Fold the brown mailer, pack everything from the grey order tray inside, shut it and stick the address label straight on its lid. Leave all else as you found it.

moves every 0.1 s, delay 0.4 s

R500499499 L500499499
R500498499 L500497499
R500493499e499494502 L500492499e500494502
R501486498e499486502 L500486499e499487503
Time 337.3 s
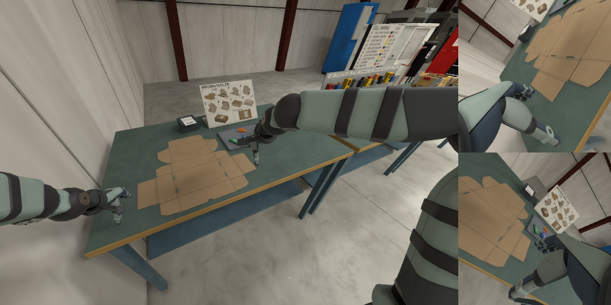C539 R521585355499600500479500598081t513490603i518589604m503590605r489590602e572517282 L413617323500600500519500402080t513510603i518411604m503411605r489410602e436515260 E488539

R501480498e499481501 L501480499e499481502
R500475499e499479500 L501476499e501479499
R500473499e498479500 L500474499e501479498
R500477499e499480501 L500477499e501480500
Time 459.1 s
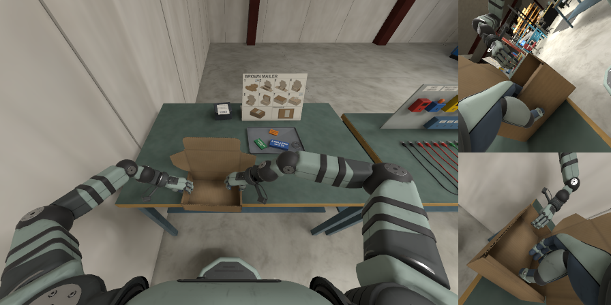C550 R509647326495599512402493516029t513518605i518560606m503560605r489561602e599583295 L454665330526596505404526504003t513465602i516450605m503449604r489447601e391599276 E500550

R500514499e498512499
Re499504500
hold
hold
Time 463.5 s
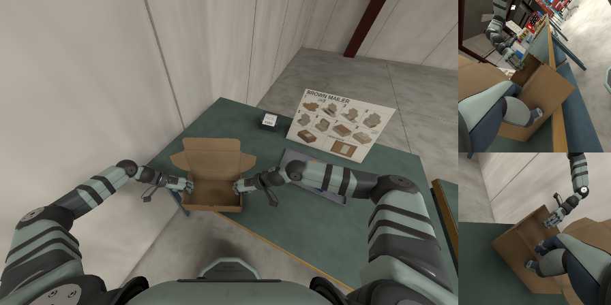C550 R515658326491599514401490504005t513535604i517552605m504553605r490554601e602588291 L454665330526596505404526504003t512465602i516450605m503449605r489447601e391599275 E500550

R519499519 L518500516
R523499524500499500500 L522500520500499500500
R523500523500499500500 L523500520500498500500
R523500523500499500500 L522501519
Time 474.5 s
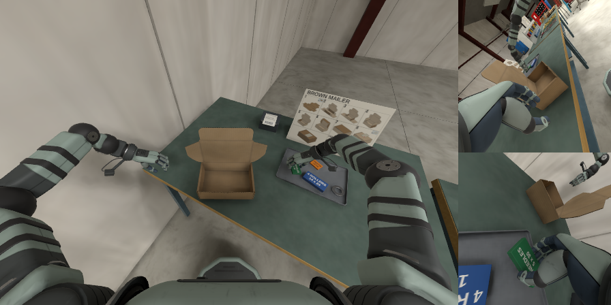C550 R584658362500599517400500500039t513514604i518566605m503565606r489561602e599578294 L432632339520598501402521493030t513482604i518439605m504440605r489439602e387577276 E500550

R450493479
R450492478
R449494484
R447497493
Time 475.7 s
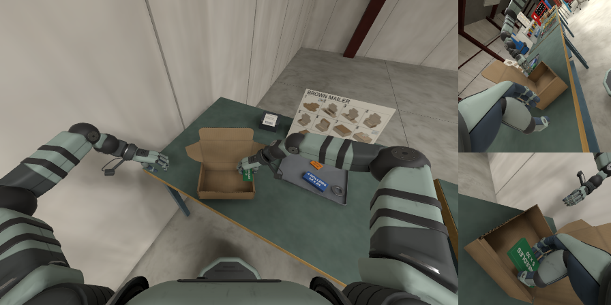C550 R519646345500599517400500501039t513513605i518565605m503565606r490561602e593570299 L432632339521598501402521493030t513482604i518439605m504440605r489439602e387577277 E500550

R466515498
R488532498
R502542498
R504542499
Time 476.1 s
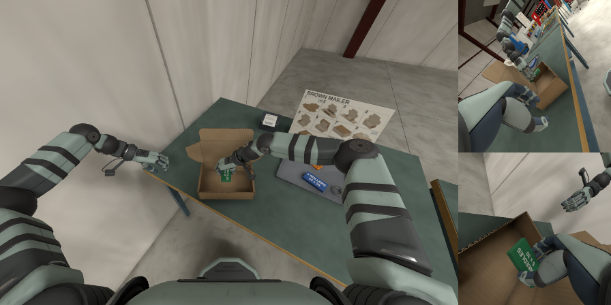C550 R495646345500599517400500501039t513513605i518565605m503565606r490561602e575572307 L432632340521598502402521493030t513482604i518439605m504440605r489439602e387577277 E500550

R502533499
R500521498t499516497i500494499m501493498r500499500
R501510499t499507499i500498500m500497499
Rt500499500i500501500m499500500r500501500
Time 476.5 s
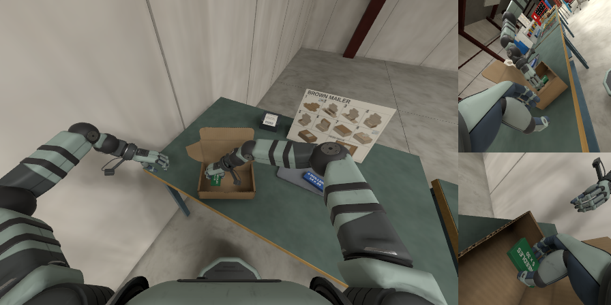C550 R486658344500599517400500501039t513513605i518565605m503565606r490561602e566579308 L432632339521598502402521493030t513482604i518439605m504440605r489439602e388577277 E500550

Rm500501500
Ri500501500m500501500
Rt500499500i500501500m500501500r500502500
R501500499t500498500i500502500m500502500r500504500
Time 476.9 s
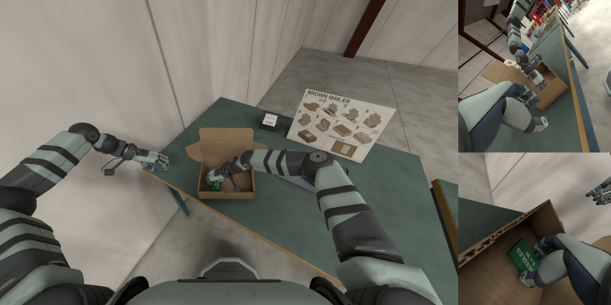C550 R486668344500598517400500501039t513513605i518565605m504565606r490561602e563585308 L432632339521598502402521493030t513482604i518439605m504440605r489439602e388577277 E500550

Rt500494500i500506500m500506500r500509500
Rt500493500i500507500m500507500r500515500
Rt500495500r500511500
Ri500505500r500505500
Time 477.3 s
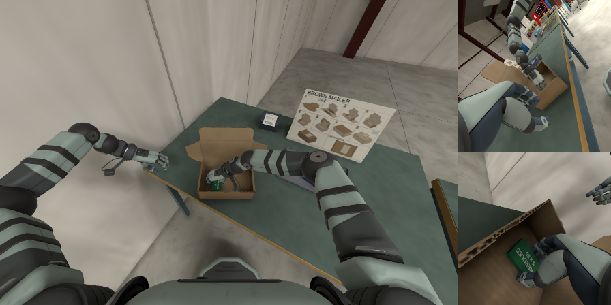C550 R486669345500598517400500501043t513511605i518567605m503567606r490562601e563585308 L432632340521598501402521493030t513482604i518439605m504440605r489439602e388577277 E500550

hold
Ri499502500
hold
Ri500499500
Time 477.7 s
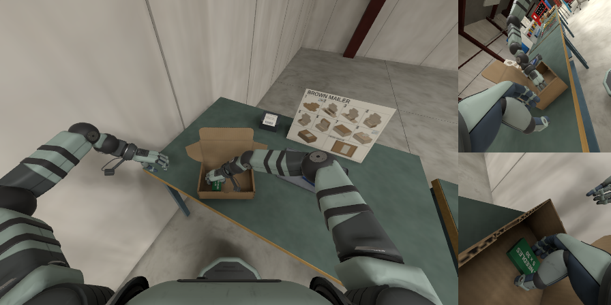C550 R486669344500598517400500501056t513505605i518573605m503573606r490575602e563585308 L432632340521598501402521493030t513482604i518439605m504440605r489439602e388577277 E500550

Ri500498500
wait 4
R502499499
hold
hold
R501486499
R501472499e507486500
R501459499e508479501
R503453499500501500500t500498500i500502500m500503500r500502500e509473500
R510460498500505500500t500494500i500506500m500506500r500506500
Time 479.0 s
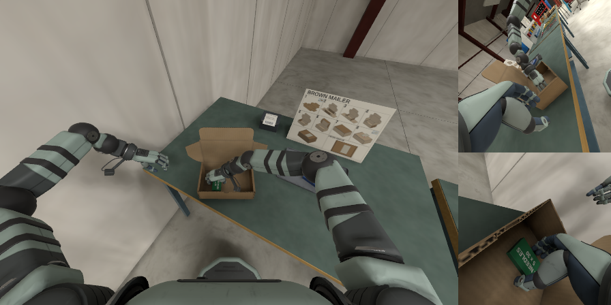C550 R486669344500598517400500501057t513504605i517574605m503574606r490575602e563585308 L432632339521598501402521493030t513482604i518439605m504440605r489439602e388577277 E500550

R518474498500510501500t500493500i500508500m500507500r500507500
R527488497499515501500i500506500
R532496497499517501500
R534499497500518501500
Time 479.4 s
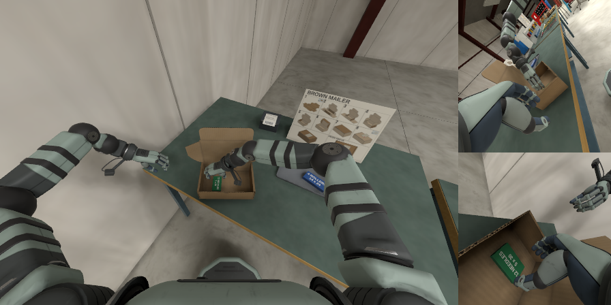C550 R487653344500598518400500501057t513504605i517574605m503574606r490575602e568576308 L432632339521598501402521493030t513482604i518439605m504440605r489439602e388577277 E500550

R534500497500519501500e528504489
R534500497500519501500e527505488
R534500496500518502500e526502487
R534499497499518501500e523502487
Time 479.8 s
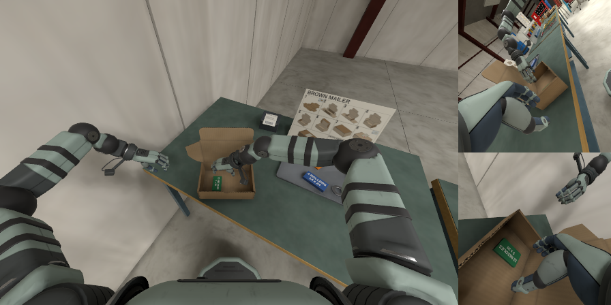C550 R497646344503599517402499522071t513497605i517582605m503581606r490582602e579572305 L432632340521598501402521493030t513482604i518439605m504440605r489439602e388577277 E500550

R534499497499519501500e521502488
R534500497500519501500
R534500497500518501500
R534499497500518501500
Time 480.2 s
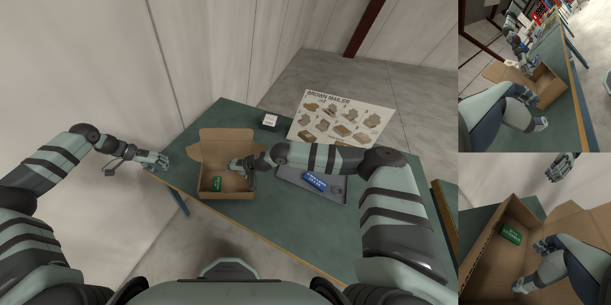C550 R512646343505599515413497549072t513497605i517582605m503581606r490582602e592573300 L432632340521598502402521493030t513482604i518439605m504440605r489439602e388577277 E500550

R534499497500518501500
R534500497499519501500
R533500497499519501500e513503488
R534501498500518501500
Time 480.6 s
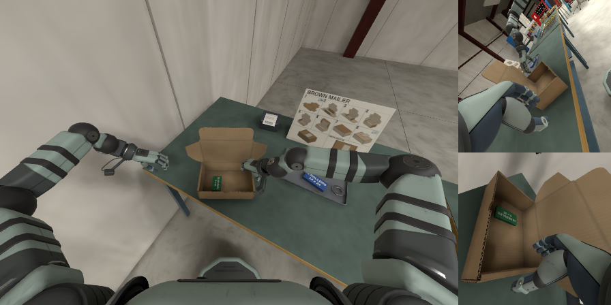C550 R527646342507599512430496571072t513497605i517582605m503581606r490582602e601573294 L432632340521598501402521493030t513482604i518439605m504440605r489439602e387577277 E500550

R534502499500518501500
R533503500500519501500
R533504502500519500500
R534505502499518500500
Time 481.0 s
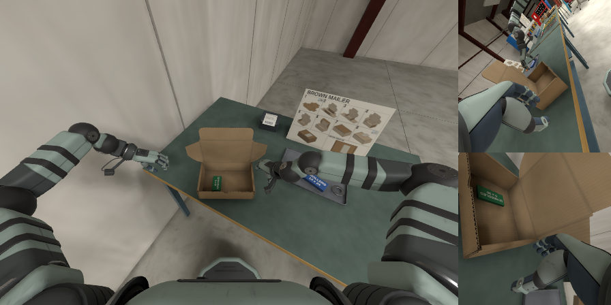C550 R541646341508599509453496588072t513497605i517582605m503581606r490582602e608573287 L432632340521598501402521493030t513482604i518439605m504440605r489439602e387577277 E500550

R534505502499518501500
R534504502500519501500
R534505502500519501500
R534505501500518501500e504505494
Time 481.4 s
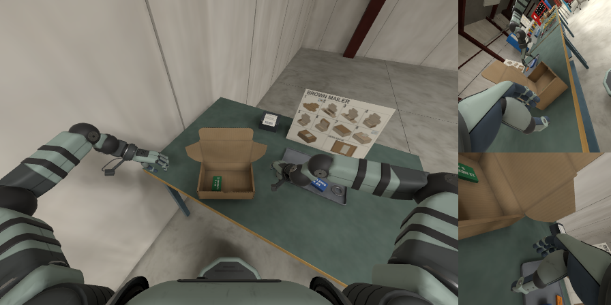C550 R558648342509599506484496599072t513497605i517582605m503581606r490582602e613573282 L432632340521598501402521493030t513482604i518439605m504440605r489439602e387577277 E500550

R533505501500518501500
R534505502500519501500
R534504502500519500500
R534505501499519500500
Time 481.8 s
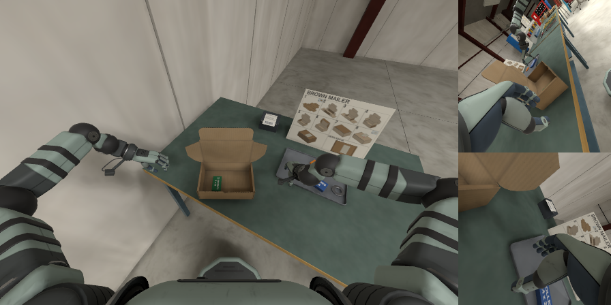C550 R571650343508600503509497600072t513497605i517582605m503581606r490582602e615573279 L432632340521598501402521493030t513482604i518439605m504440605r489439602e387577277 E500550

R533505502499518501500
R533505502500518501500
R533504501500518501500
R534504502500519501500
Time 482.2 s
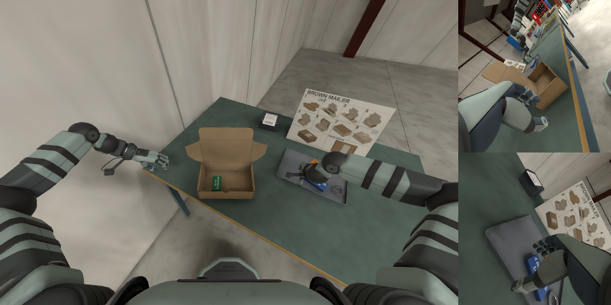C550 R586652344507600500537497593072t513497605i517582605m503581606r490582602e616574278 L432631340521598502402521493030t513482604i518439605m504440605r489439602e387577277 E500550

R531504501500517500500e497506504
R519503500500510500500
R507501499500504500500
hold
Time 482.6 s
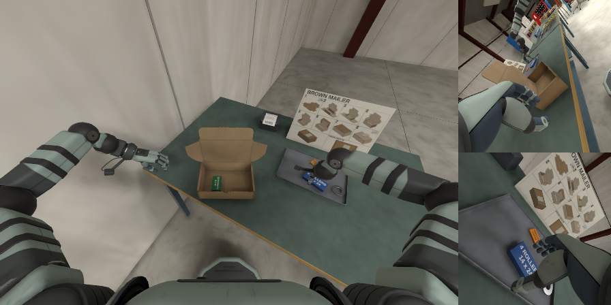C550 R601655345505600497561499579072t513497605i517582605m503581606r490582602e616574278 L432631340521598502402521493030t513482604i518439605m504440605r489439602e387577277 E500550

hold
hold
hold
R499499500
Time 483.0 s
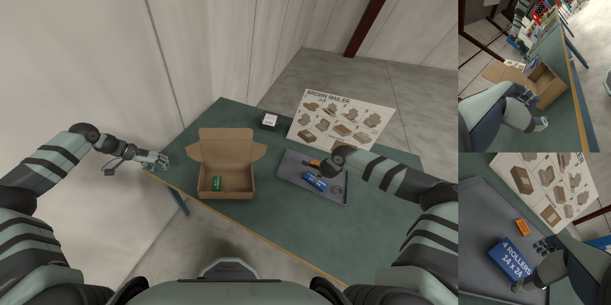C550 R609657346503600496574500567072t513497605i517582605m503581606r490582602e615576278 L432632340520598501402521493030t513482604i518439605m504440605r489439602e387577277 E500550

R498499500
hold
hold
hold
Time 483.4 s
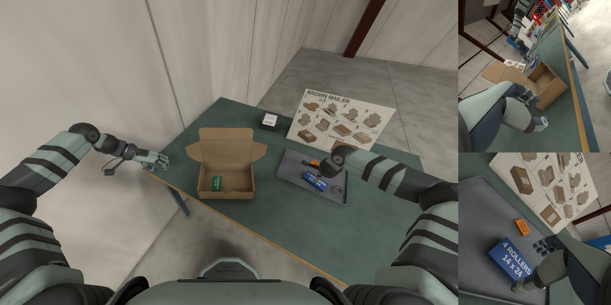C550 R609656346503600496574500568072t513497605i517582605m503581606r490582602e615576278 L432632340520598501402521493030t513482604i518439605m504440605r489439602e387577277 E500550

R501513501t500501500i500499500
R502525503t500507501i500496501m500499500
R502525502t500502500i500499500m500500499
R500519500t499499500
R500513498
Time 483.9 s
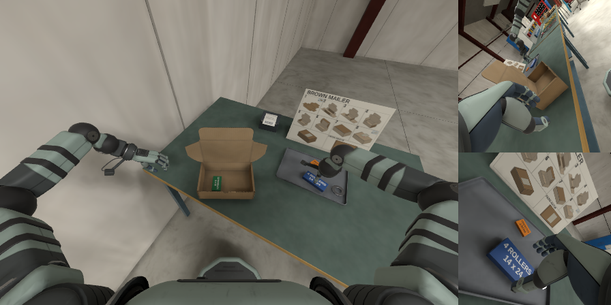C550 R609656346503600496574500568072t513497605i517582605m503581606r490582602e615576279 L432632340521598501402521493030t513482604i518439605m504440605r489439602e387577277 E500550

R500509498
hold
R500501499
hold
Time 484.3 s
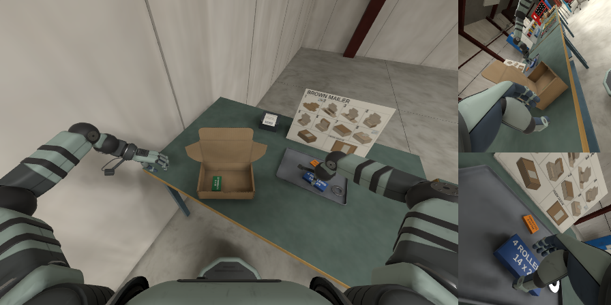C550 R609667347503600496574500568068t513500605i517580606m503581605r490582602e613580281 L432632340520598501402521493030t513482604i518439605m504440605r489439602e387577277 E500550

Rt500502500i500497500m500496501r500496500
Rt500505500i500493500m500492501r500492500
Rt500508499i500490500m500489500r500489500
Rt500510500i500489500m500489500r500488500
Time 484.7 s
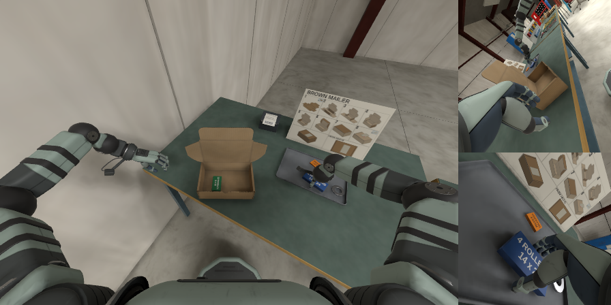C550 R609669347503600496574500568071t512497605i517581605m503581605r490582602e612581282 L432632340520598502402521493030t513482604i518439605m504440605r489439602e387577277 E500550

Rt500510500i500490500r500494500
Rt500509500i500495500m500498500r500495500
Rt500501500i500499500r500500501
Rt501508499i500496499m500497499r500499500
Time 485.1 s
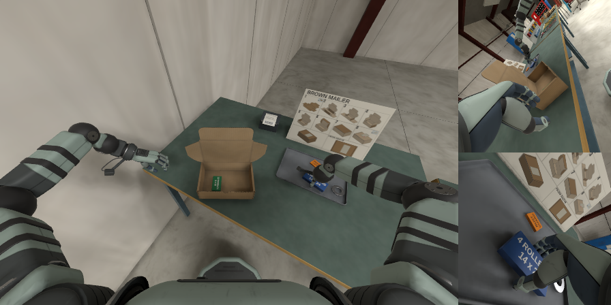C550 R609669347503600496574500568060t512502605i517574605m503574606r490575602e612581282 L432632340520598501402521493030t513482604i518439605m504440605r489439602e387577277 E500550

Rt501514499i500492499m500495499r500498500
Rt501517498i500491499m500494499
R500496499t501518498i500489499m500493499r500497500
R500490499
R500483499t500518498
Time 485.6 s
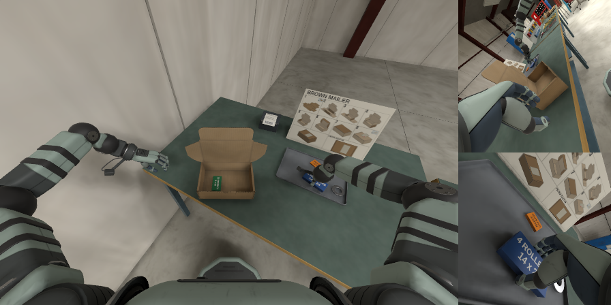C550 R609669347503600496574500568049t513507605i517568605m503569605r490569602e612581282 L432632340521598502402521493030t513482604i518439605m504440605r489439602e387577277 E500550

R500476499
R500479499
R499488499
hold
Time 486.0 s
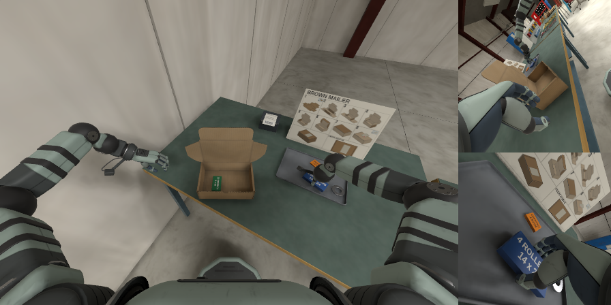C550 R609668347503600496574500568047t513508605i518567605m503568605r490568602e613580281 L432632340520598501402521493030t513482604i518439605m504440605r489439602e387577277 E500550

hold
hold
R482485497500494500500
R464472496500488500500e499492501
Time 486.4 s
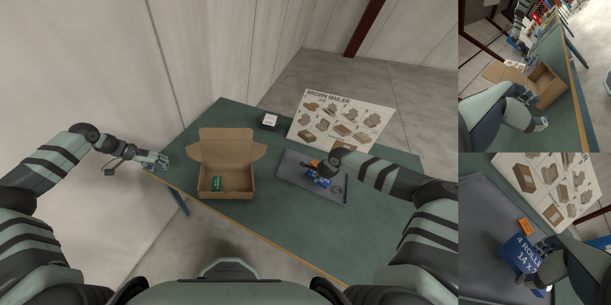C550 R609660347503600496574500568047t513508605i518567605m503567605r490568602e614577280 L432632340521598502402521493030t513482604i518439605m504440605r489439602e387577277 E500550

R455473495500485500500
R451482494500484500500
R449488495500483500500
R448492495500482500500
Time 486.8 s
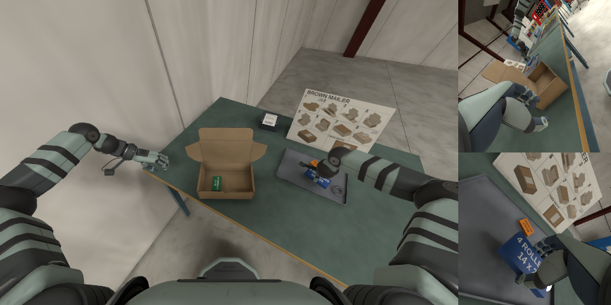C550 R606658346503600496571500570047t513508605i518567605m503567605r490568602e614576280 L432632339520598501402520493030t513482604i518439605m504440605r489439602e387577277 E500550

R447494494500482500500
R447494494500483501500
R448494494499483501500t499519498m501494499r500497499
R448494494499482500500
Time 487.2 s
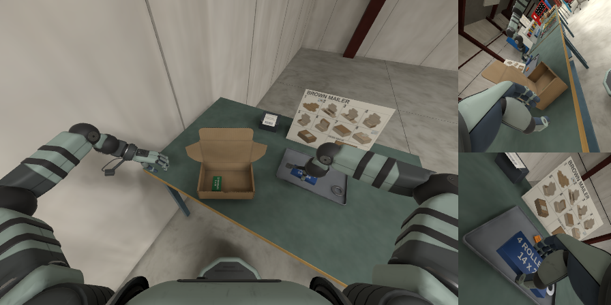C550 R585650345505600498552500585047t513508605i518567605m503567605r490568602e612573283 L432632340521598502402521493030t513482604i518439605m504440605r489439602e387577277 E500550

R448495494500482500500
R447496495500482501500
R447497496500483501500
R448499497500483500500
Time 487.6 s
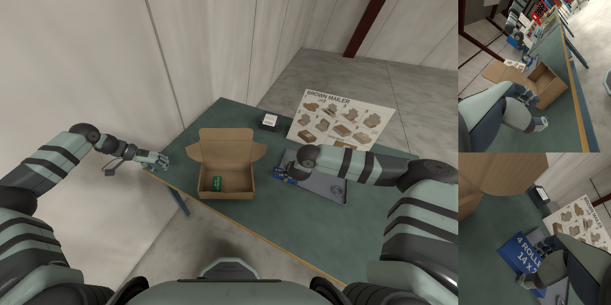C550 R562647343505600498528500596047t513508605i518567605m503567605r490568602e604571291 L432632340521598501402521493030t513482604i518439605m504440605r489439602e387577277 E500550

R448500498500483500500
R448500498500483501500e472506513
R450501498500483501500e473507511
R455506497500485500500e472509510
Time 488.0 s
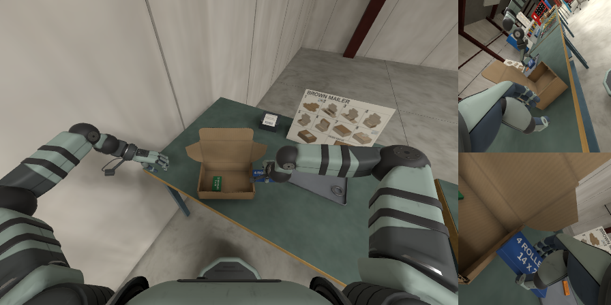C550 R539646341505600500501500600047t512508605i518567605m504567605r490568602e592569299 L432632340521598501402521493030t513482604i518439605m504440605r489439602e387577277 E500550

R473520498501491500500
R492534498
R502541498
R503539498500500501500
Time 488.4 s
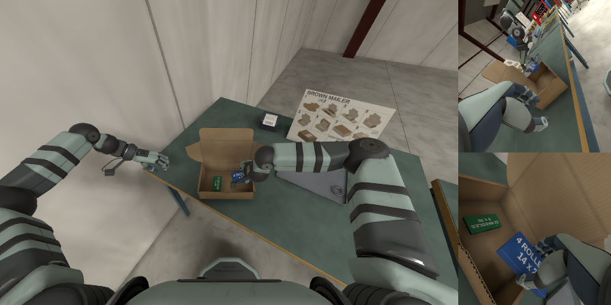C550 R516647340505600501474501597047t512508605i518567605m504567605r490568602e579570305 L432632340521598501402521493030t513482604i518439605m504440605r489439602e388577277 E500550

R502530498e500521498
R501518499t500514498i500493499m500496499r500498500
R501508499t500505500i500498500m500499500r500499500
Rt500499500i500501500m500501500r500501500
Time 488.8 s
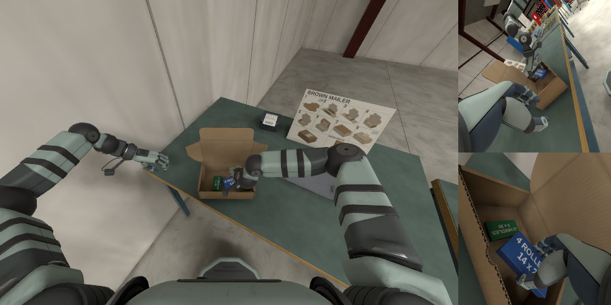C550 R508659340505600502467500594047t512508605i518567605m504567605r490568602e574578307 L432632340521598502402521493030t513482604i518439605m504440605r489439602e388577277 E500550

hold
Ri500501500m500501500r500501500
Rt500499500i500501500m500501500r500502500
Rt500497500i500503500m500503500r500503500
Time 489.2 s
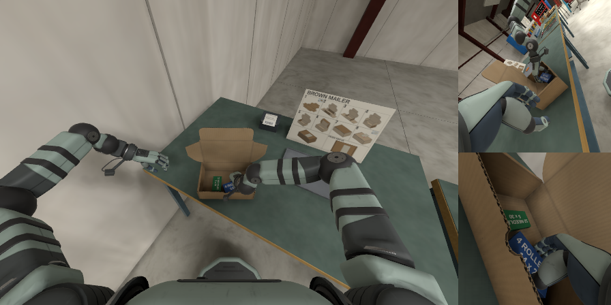C550 R508669340505600502467500594048t512507604i518567605m504568605r490568602e574585306 L432632339521598502402521493030t513482604i518439605m504440605r489439602e388577277 E500550

Rt500493500i500508500m500508500r500508500
Rt500494500
Rt500498500r500506500
Rt500501500
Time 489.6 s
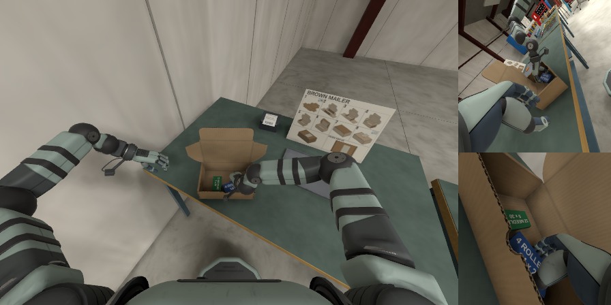C550 R508669340505600502467500594052t513505605i518569605m504569605r490569602e574585306 L432632340521598501402521493030t513482604i518439605m504440605r489439602e388577277 E500550

Rt500502500
hold
hold
hold
hold
